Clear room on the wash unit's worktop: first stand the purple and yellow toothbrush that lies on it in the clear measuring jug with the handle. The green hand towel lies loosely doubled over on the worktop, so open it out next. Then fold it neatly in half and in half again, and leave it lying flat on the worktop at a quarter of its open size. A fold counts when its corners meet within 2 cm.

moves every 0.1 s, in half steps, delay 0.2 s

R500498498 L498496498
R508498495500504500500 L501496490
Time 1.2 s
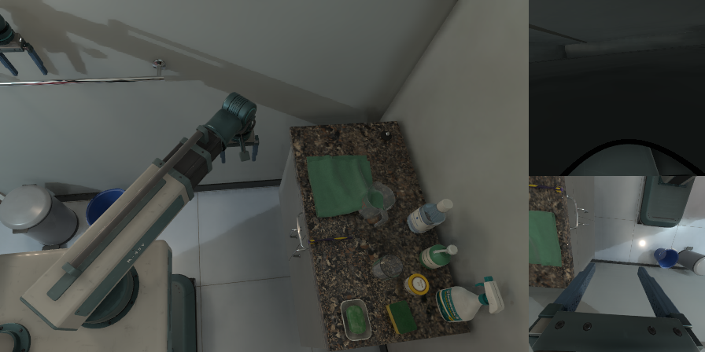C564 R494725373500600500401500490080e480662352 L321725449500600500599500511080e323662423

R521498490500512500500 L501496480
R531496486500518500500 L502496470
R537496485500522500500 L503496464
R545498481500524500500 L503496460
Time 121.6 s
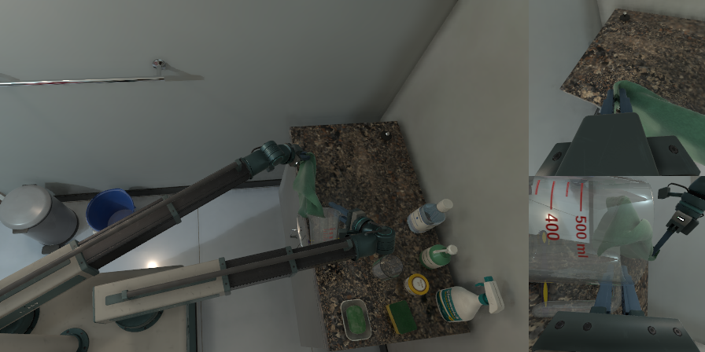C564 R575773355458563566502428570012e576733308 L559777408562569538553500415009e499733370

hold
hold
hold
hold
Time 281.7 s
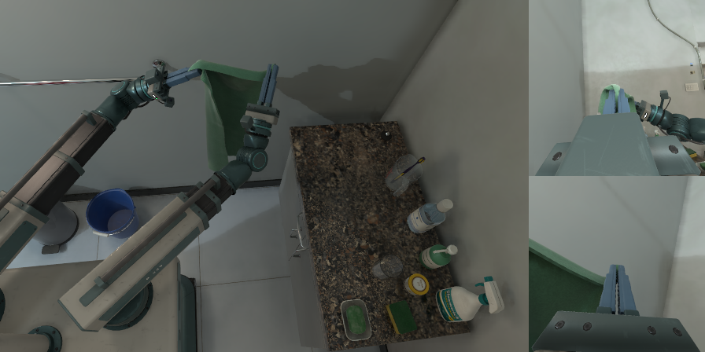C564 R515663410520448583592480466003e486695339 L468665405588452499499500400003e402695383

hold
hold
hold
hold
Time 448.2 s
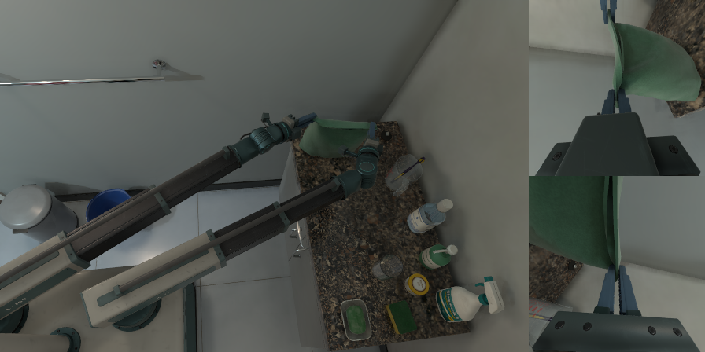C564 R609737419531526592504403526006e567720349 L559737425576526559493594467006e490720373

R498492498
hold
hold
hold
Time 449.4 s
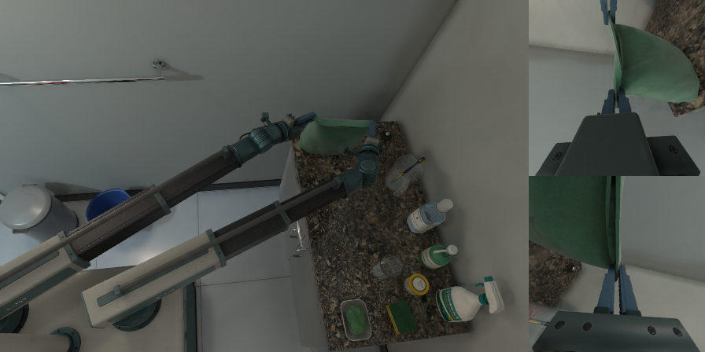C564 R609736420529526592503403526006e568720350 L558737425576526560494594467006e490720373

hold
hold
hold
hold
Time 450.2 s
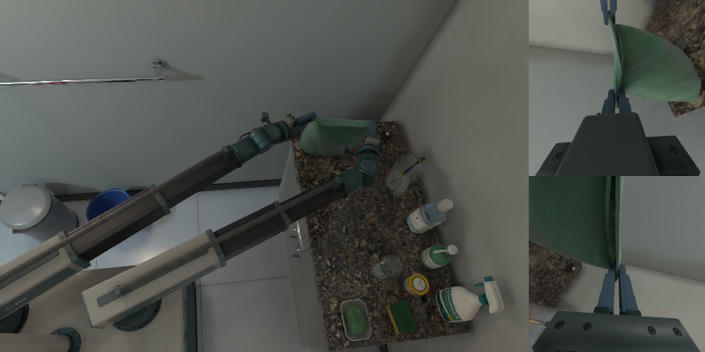C564 R609736420529526592503403526006e568720350 L558737425576526560494594467006e490720373

hold
hold
hold
hold
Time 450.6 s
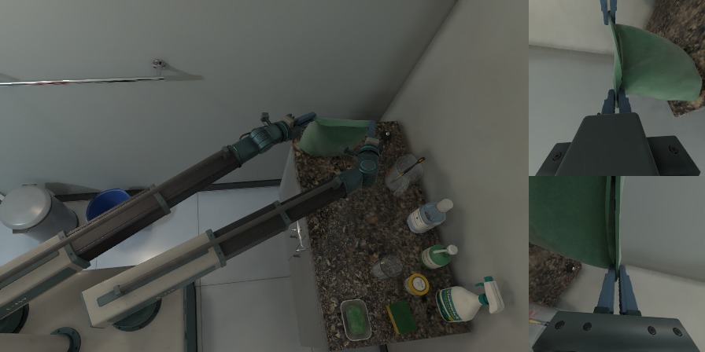C564 R609736420529526592503403526006e568720350 L558737425576526560494594467006e490720373

hold
hold
hold
hold
hold
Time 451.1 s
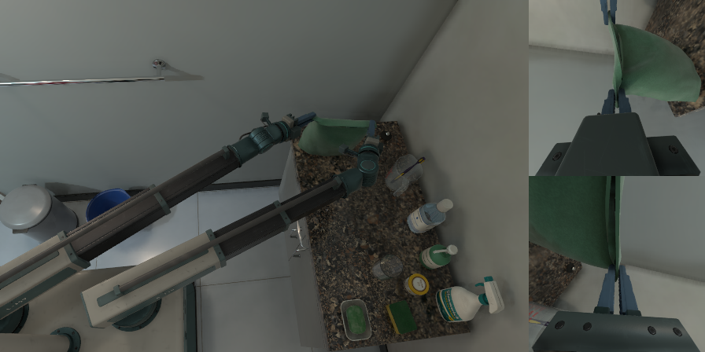C564 R609736420529526592503403526006e568720350 L558737425576526560494594467006e490720373

hold
hold
hold
hold
hold
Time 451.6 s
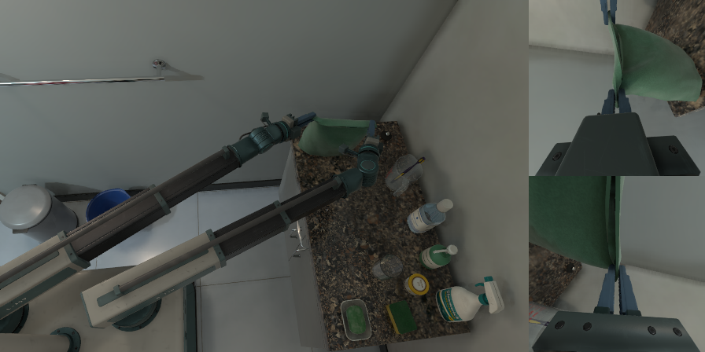C564 R609736420529526592503403526006e568720350 L558737425576526560494594467006e490720373

hold
R497496490498500498500 L499498492498500500500
R495500484496500500500 L497500484496498500500
R496502478496500500500 L498502478494498500500
R498504476494500500500 L498506476494498502500
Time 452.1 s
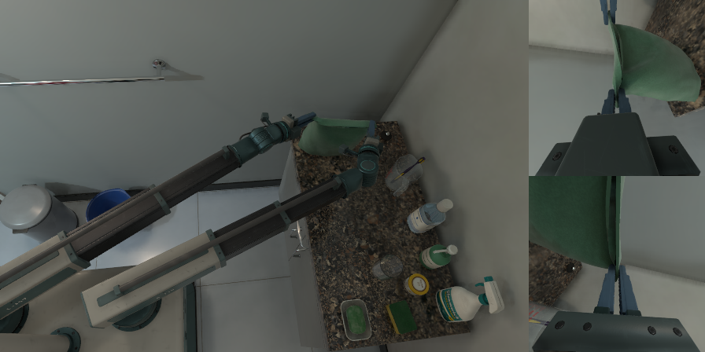C564 R609737419530526592503404526006e568720350 L559737425576526559493594467006e490720373

R498506474494498500500 L498508474492498501500
R496508474492498501500 L498510472490498501500
R496512472490500501500 L498512472490498501500
R498514470490500501500 L498512474490498503500
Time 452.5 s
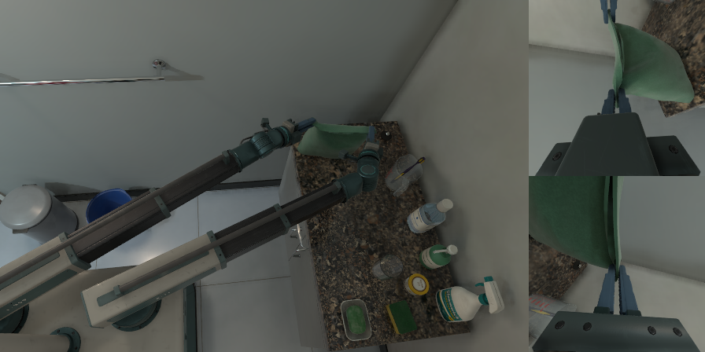C564 R609739414529530591503405530006e568720346 L558739420575530559493592462006e490720368

R498514470490500501500 L496516474488498503500
R498516472488498501500 L496518472486498503500
R496518474488498501500 L496518472486496503500
R498518474488500501500 L496520472486496505500
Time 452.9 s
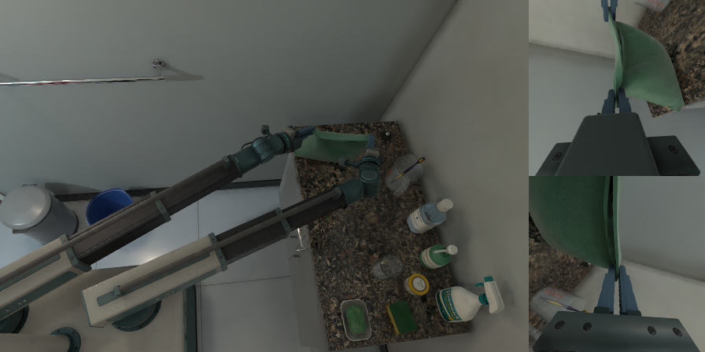C564 R609743408529536589504407536006e568720342 L558743415573536558492589455006e491720364

R498518472486498501500 L496520472484496505500
R498518474486498501500 L496520476484498505500
R498518478488500501500 L498520478486498505500
R497518480488500501500 L497518482488496503500
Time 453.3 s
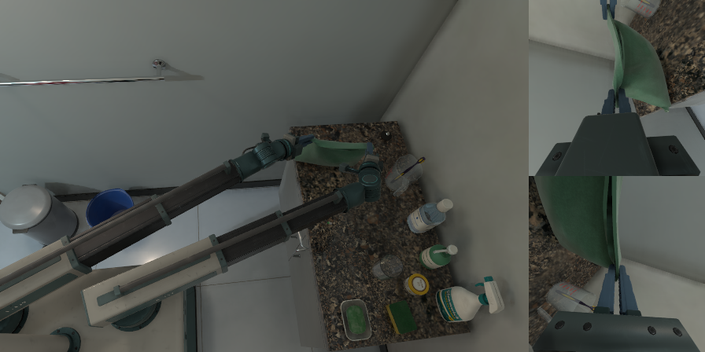C564 R609748403527545585505411545006e568719339 L558748409570545555490583445006e492719360

R497516484490498501500 L497516484488496503500
R497512488492498501500 L497512484490498503500
R497504492494500502500 L499506490
hold
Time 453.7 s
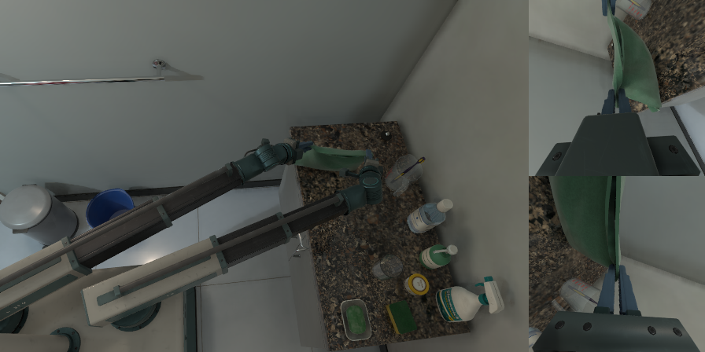C564 R608753398526552581505415552006e569720337 L557753405568552552489577437006e493720359

R498496498 L498496498498500500500
hold
hold
hold
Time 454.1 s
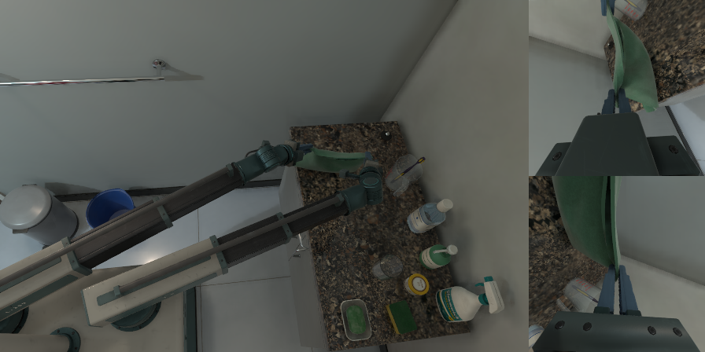C564 R608754397526554580506416554006e569719337 L558754403567554551489575434006e494719358

hold
hold
hold
R498498500 L498500498
R498512500e504518500 L498512498e504518500
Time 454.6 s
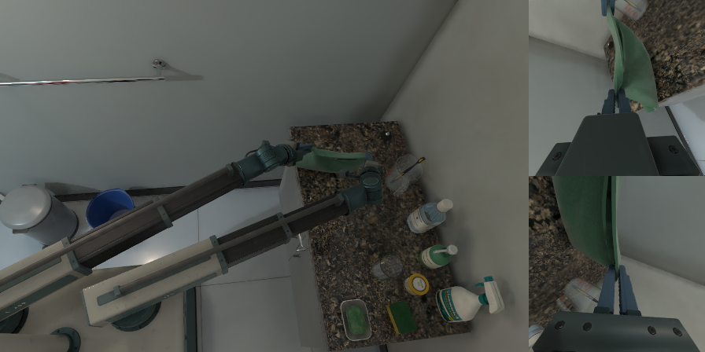C564 R608754397526554580506416554006e569719337 L558754403567554550489575434006e494719358

R498528498e504532500 L498530500e504532500
R498542498e504542502 L498544500e506542502
R498548498e504544504 L498550498e506544502
R498548500e504544504 L498548498e506544502
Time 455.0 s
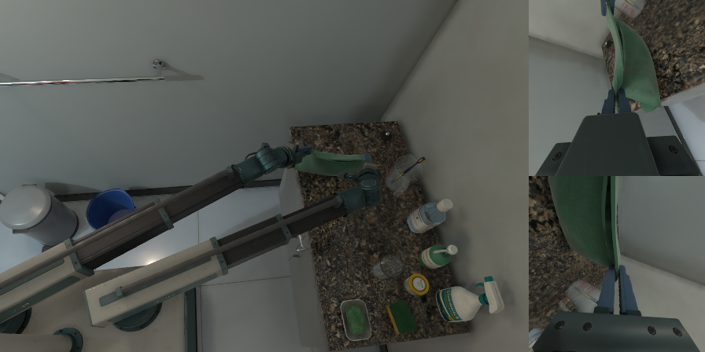C564 R608759397526554580506416555006e569723337 L558759404567555550489574434006e494723358

R498542498e504544502 L498542498e504544500
R498528498e502540496 L498530498e500540498
R498510498
hold
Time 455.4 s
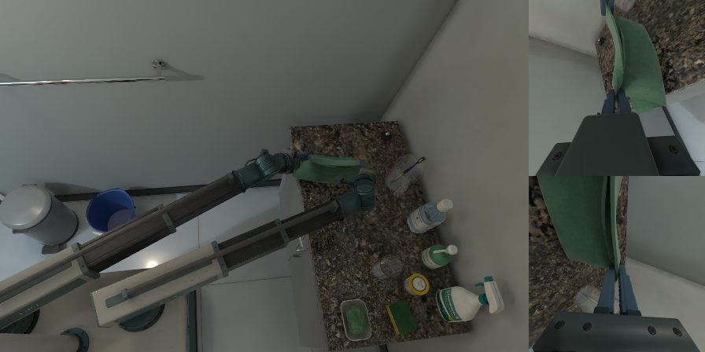C564 R608769398525555580506417555006e569733337 L558770403567555550488574434006e494733359

hold
L498496500
hold
hold
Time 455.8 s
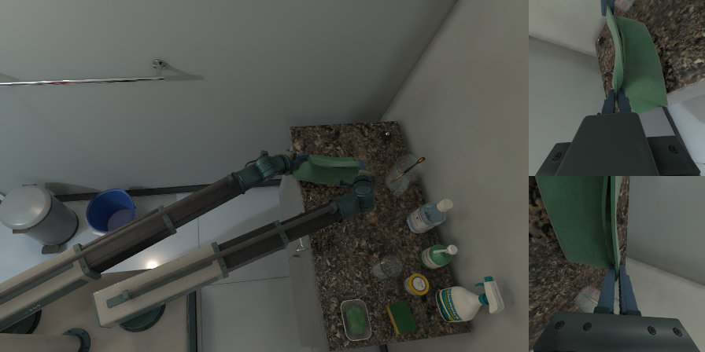C564 R608770397526554580506416555006e569736337 L558771403567555550489575434006e494736358

hold
R499496492 L497496490
R499498484 L497498480498502498500
R498498476498498500500 L498500472496502498500
R498498472 L500500470494502500500
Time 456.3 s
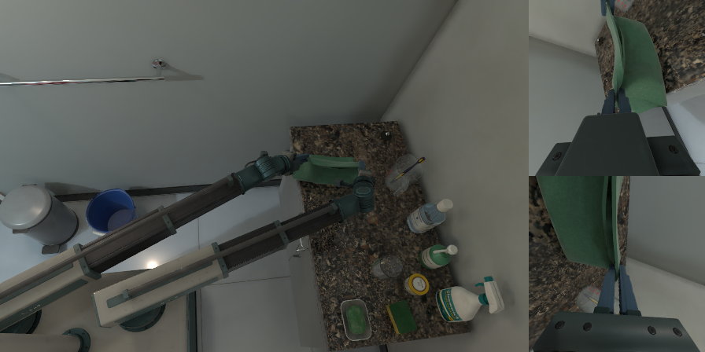C564 R608771397526554580506417555006e569736337 L557771402567555550489574434006e494736358

R498498468496498500500 L500500468494502500500
R498500468 L499500466492502499500
R498500470496498500500 L499500464492502497500
R496500470 L499498464494504498500
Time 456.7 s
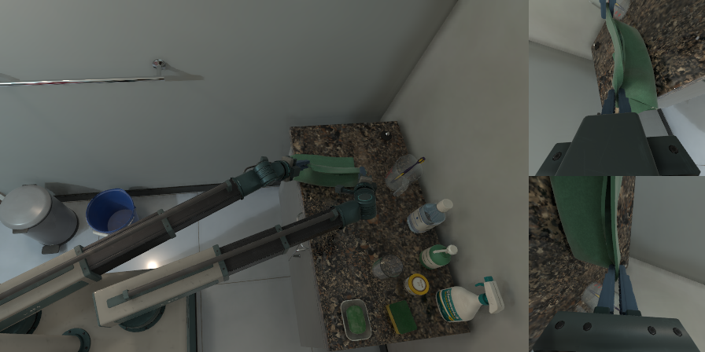C564 R608771390525555580505417556006e569736332 L558772396568556547488572431006e493736354

R496498470496498500500 L499500466494504500500
R498498472 L498500470494502500500
R500498476 L500500474494502500500
R497498480498500500500 L497500480
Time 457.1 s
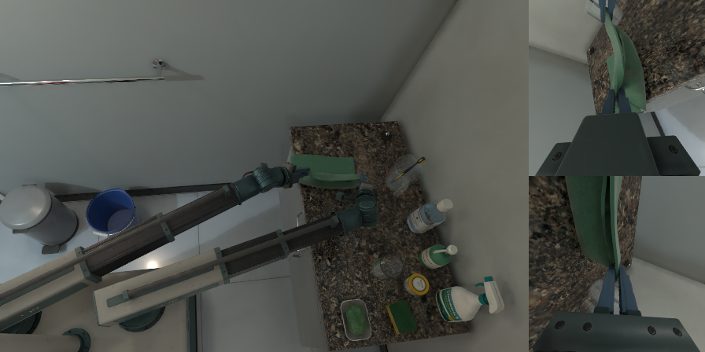C564 R608772384524557579504419558006e569736327 L558772388570558543487569428006e492736349

R497498488 L497498488
hold
R500496498
hold
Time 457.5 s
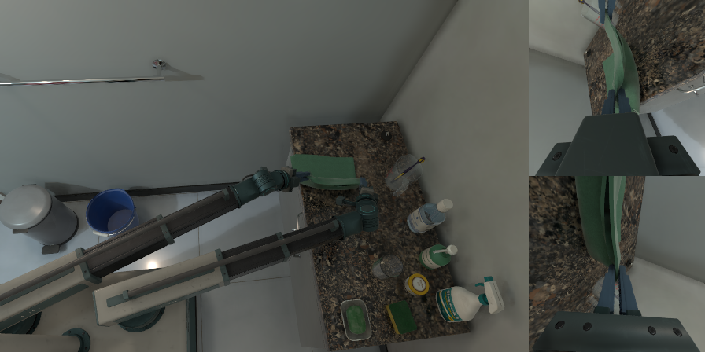C564 R608773381524558578504419559006e569736324 L558773385570558541487567427006e491736347

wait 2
L498496500
R498496500
L498496500
hold
L498496500
hold
R498500500e504506500 L498502500e502506502
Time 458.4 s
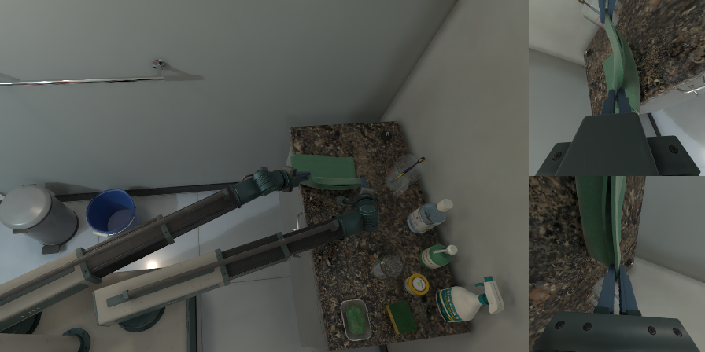C564 R608773381524558578505419559006e569736324 L558773385570558541487567427006e491736347

R498512500e504520500 L498514500e502520502
R498530500e504534500 L498530498e502534502
R498542498e504542502 L498544498e504542502
R498548498e504544504 L498550498e506544502
R498546500e506542504 L498548500e506542502
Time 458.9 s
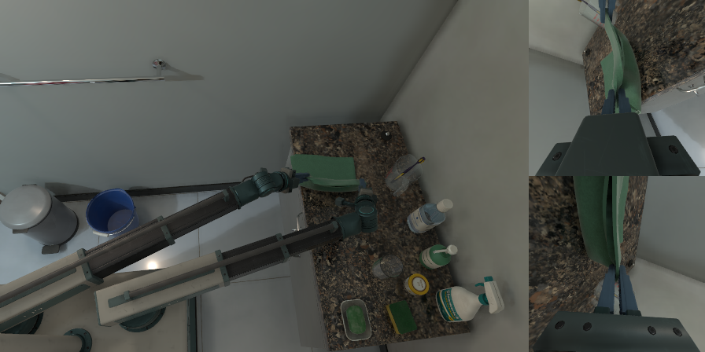C564 R608777381524558578504419559006e569740324 L558777385570558541487567427006e491740347

R498540500e504542502 L498540500e502542502
R498526498e502536496 L498526500e498536500
L498508498
L498496498
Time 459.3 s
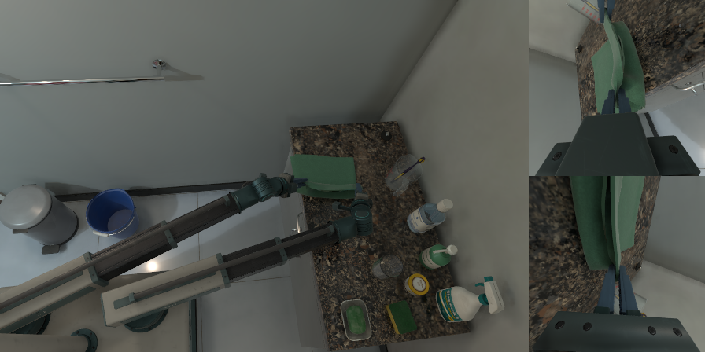C564 R608787381523558578505420559006e569750324 L558787385570559541486567427006e492750347

L498494498498500500500
hold
hold
R499498492498500500500 L499498492498500500500
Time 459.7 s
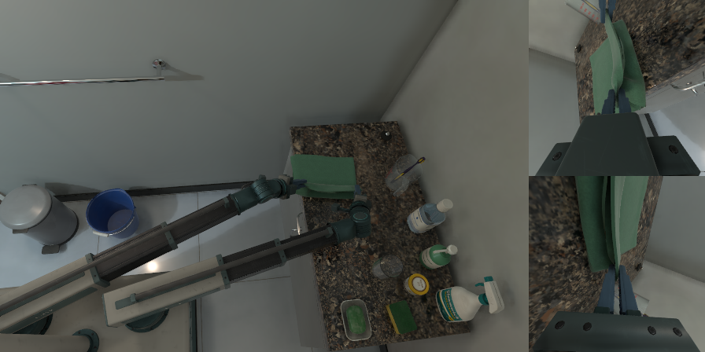C564 R608789381524558578504419558006e569752323 L558789385570558541487567427006e491752347

R499500486 L499500484494502500500
R499500480496498500500 L498502478492502499500
R498502478496498500500 L496504476492502499500
R498504476494498500500 L498504472490502499500
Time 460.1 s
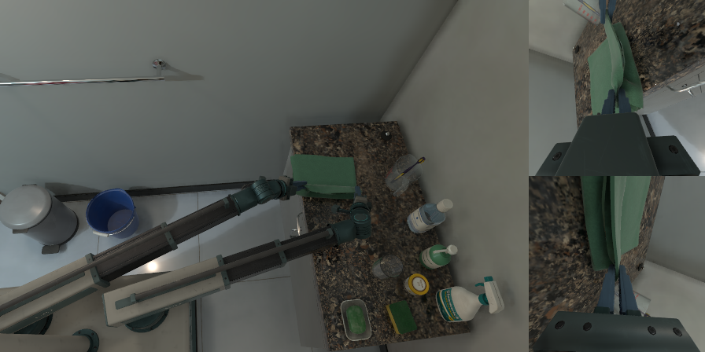C564 R608789379523559577504420559006e569752322 L558790383571559539487565425006e491752346

R496504474494500500500 L498506470488502501500
R498504472494500502500 L498506470488502501500
R496504470494498502500 L496504470490502501500
R496504470494498500500 L496504468490502501500
